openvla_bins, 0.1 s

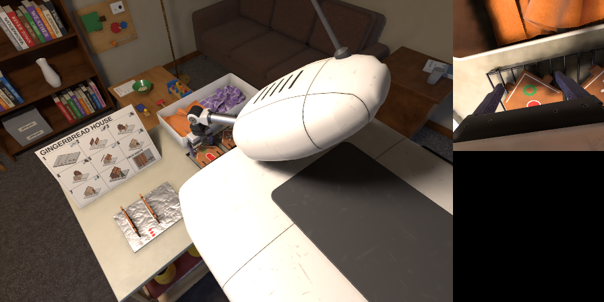R -124 -16 1287, 4 63 77, 75 -53 39, 105. Base. Camera 1816, -4 -63 -77

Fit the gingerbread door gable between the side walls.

128 128 128 128 128 128 219 128 128 128
